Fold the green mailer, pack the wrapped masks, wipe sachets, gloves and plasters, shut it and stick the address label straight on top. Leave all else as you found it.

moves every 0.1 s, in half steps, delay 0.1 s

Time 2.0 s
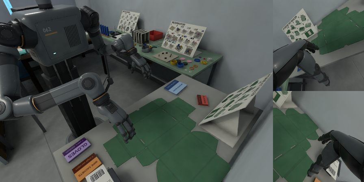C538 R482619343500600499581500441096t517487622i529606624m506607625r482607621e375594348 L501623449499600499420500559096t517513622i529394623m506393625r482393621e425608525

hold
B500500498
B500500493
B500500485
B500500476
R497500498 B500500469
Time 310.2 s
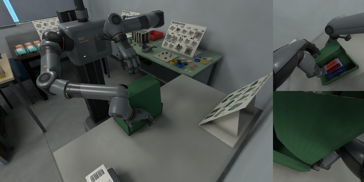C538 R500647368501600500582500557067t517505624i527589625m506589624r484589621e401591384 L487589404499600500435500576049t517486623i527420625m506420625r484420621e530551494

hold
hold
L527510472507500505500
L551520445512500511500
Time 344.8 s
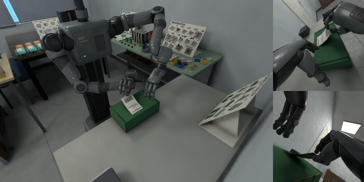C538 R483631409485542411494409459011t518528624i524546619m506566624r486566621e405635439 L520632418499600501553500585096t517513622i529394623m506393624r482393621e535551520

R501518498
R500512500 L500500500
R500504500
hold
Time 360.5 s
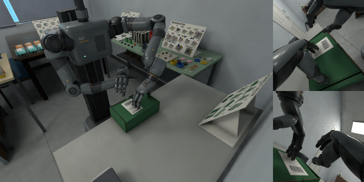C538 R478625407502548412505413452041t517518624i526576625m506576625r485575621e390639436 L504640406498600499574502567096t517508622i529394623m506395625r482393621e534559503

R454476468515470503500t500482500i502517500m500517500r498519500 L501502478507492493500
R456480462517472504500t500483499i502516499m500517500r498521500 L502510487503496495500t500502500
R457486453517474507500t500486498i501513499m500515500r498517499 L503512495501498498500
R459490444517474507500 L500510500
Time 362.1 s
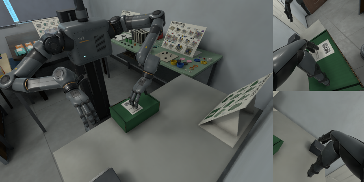C538 R446618357523593472560464428096t516487622i529603624m506607625r482607621e333602404 L499637408504600505568494573096t517513622i529394623m506392624r482393621e533552502

L471512534
R502502501 L487520515
L496518502502500501500
L500514500
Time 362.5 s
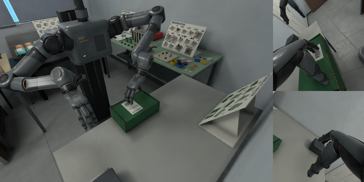C538 R445618356521594473559465427096t516487622i529603624m506607625r482607621e334602403 L492639416504600504565494576096t517513622i529394623m506393624r482393621e533549506

L500510503
L500510503
L500510503
hold
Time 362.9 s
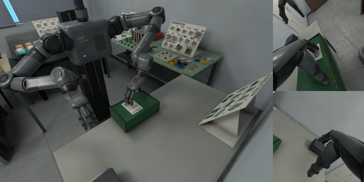C538 R445618356521594473559465427096t516487622i529603624m506607625r482607621e334602403 L492640416503600504565495576096t517513622i529394623m506393624r482393621e533550506

Lm500500501
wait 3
R500500500
hold
hold
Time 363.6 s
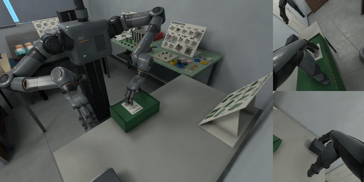C538 R445618356521594473559465427096t516487622i529603624m506607625r482607621e334602403 L492640416503600503565496576096t517513622i529394623m506393624r482393621e533550507

hold
L500496503m500500501
L498484506
L488482514
L478490524
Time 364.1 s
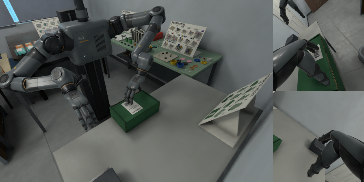C538 R445618356521594473559465427096t516487622i529603624m506607625r482607621e334602403 L492638417503600505565495576096t517513622i529394623m506393625r482393621e533549507

L484502518
L497510508e498496499
L502512501m500500499
L500510500
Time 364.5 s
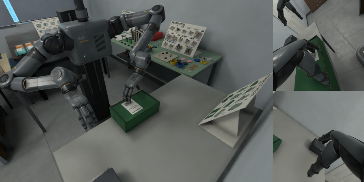C538 R445618356521594473559465427096t516487622i529603624m506607625r482607621e334602403 L490639420503600505565494576096t517513622i529394623m506393625r482393621e533548509

L499512502
L499510502
L499508502
L499508502m500500501
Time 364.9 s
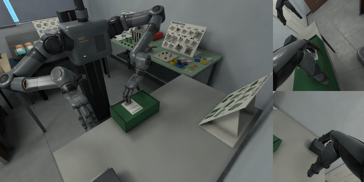C538 R445618356521594473559465427096t516487622i529603624m506607625r482607621e334602403 L489640420503600504565495576096t517513622i529394623m506393624r482393621e533548508

hold
hold
L499488502
L504468501503498500500
L528460502500488500500
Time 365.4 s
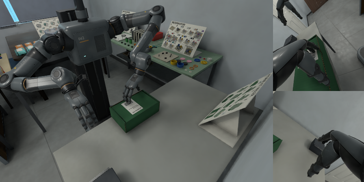C538 R445618356521594473559465427096t516487622i529603624m506607625r482607621e334602403 L489640420503600504565495576096t517513622i529394623m506393624r482393621e533548509

L555464509499476502500
L572468512499468502500
L580470512497464500500e496482551
L581472513497462500500e494482550
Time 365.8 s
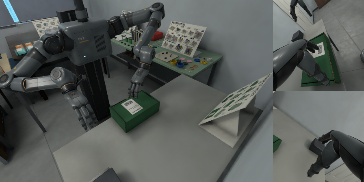C538 R445618356521594473559465427096t516487622i529603624m506607625r482607621e334602403 L499632421501600504552496585096t517513622i529394623m506393625r482393621e533545518

L581472513496462502500
L582474516496462502500
L580476522497462500500
L576482532496464499500
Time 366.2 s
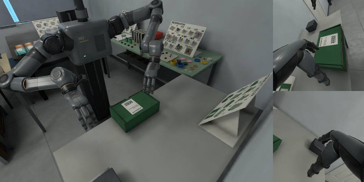C538 R445618356521594473559465427096t516487622i529603624m506607625r482607621e334602403 L517625424499600501526499597096t517513622i529394623m506393625r482393621e532542529

L570488542493464500500
L567492547493464500500
L569494549493462500500
L567496550493464500500
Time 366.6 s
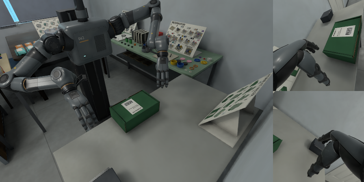C538 R445618356521594473559465427096t516487622i529603624m506607625r482607621e334602403 L533622432499600496498504600096t517513622i529394623m506393625r482393621e529543542

L562498547494466498500
L538498529496478499500
L512500511
hold
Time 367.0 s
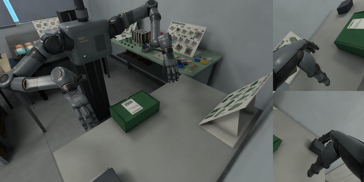C538 R445618356521594473559465427096t516487622i529603624m506607625r482607621e334602403 L545622441501600492475508597096t517513622i529394623m506393625r482393621e526545552

hold
L500500500
hold
hold
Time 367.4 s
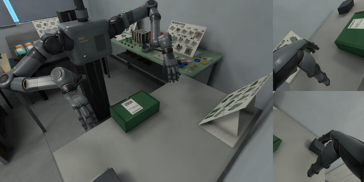C538 R445618356521594473559465427096t516487622i529603624m506607625r482607621e334602403 L545622441501600492475508596096t517513622i529394623m506393625r482393621e526545552

hold
hold
hold
hold
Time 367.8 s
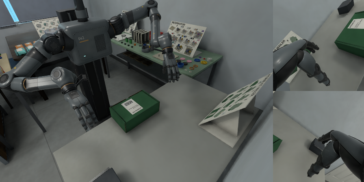C538 R445618356521594473559465427096t516487622i529603624m506607625r482607621e334602403 L545622441501600492475508596096t517513622i529394623m506393625r482393621e526545552

hold
hold
hold
hold
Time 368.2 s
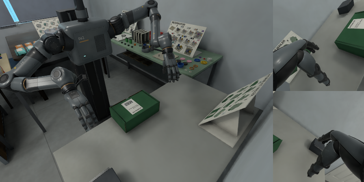C538 R445618356521594473559465427096t516487622i529603624m506607625r482607621e334602403 L545622441501600492475508596096t517513622i529394623m506393625r482393621e526545552

done
